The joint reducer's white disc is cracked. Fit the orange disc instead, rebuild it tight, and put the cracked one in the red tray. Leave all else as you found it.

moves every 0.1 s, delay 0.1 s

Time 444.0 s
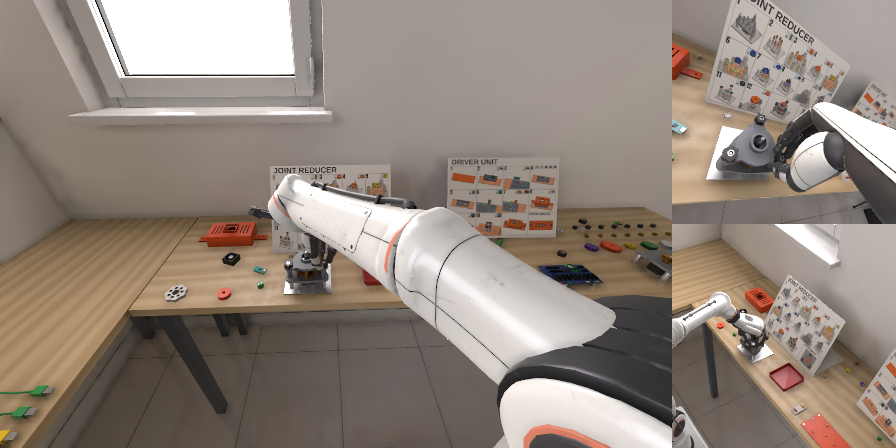C534 R491618381500600501539499592014t520550675i535583678m508588678r486560580l469560573e535535261

Rt500498500i500502500m500502500
Rt500498500i500502500m500502500
Rt500492500i500510500m500507500r500499502l500499502
Rt501492501i500511500m500508500r500498509l501496505
Ri499512501m501505500l502496506
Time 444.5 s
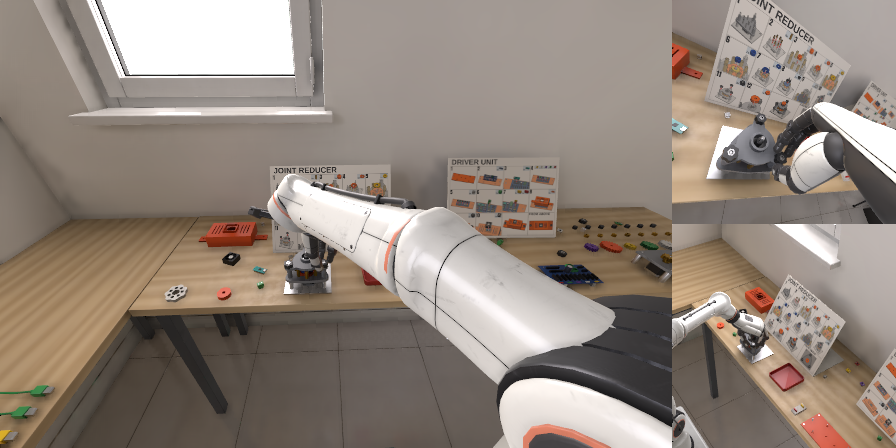C534 R491618381500600501539500592022t520546676i535586677m508592678r486559580l469559573e535535261

Rt501497501i498510501m501499500r500499505l501498507
R501501500500496500500r500500503
R501501500500483500500i499506501r500500503l500501504
R502501500499472500500m500499500l501500503
R502501499500470500500r500500503
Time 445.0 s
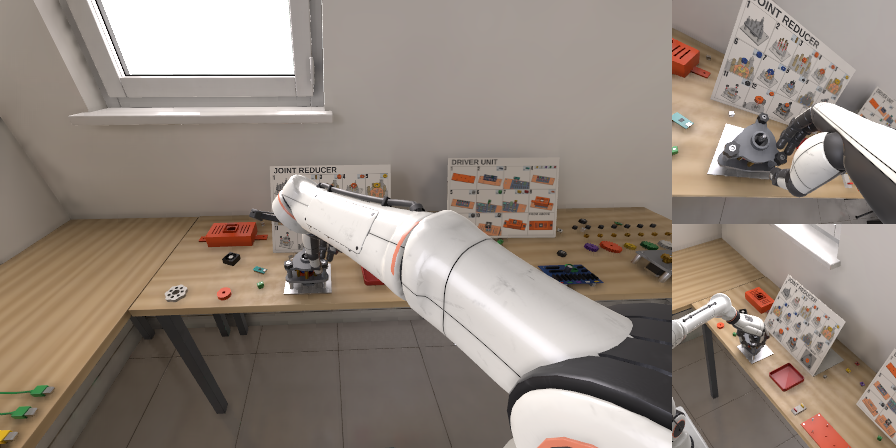C534 R491618381500600500528500596036t521539677i532597677m509595678r486557590l469556582e536535259

R502501500501473500500i501501501r500500503l500499502
R502501500500475501500i501499501l500500501
R502501500500477501500i501498501
R502502500500478500500i501497500
R501502500500484500500i501497500
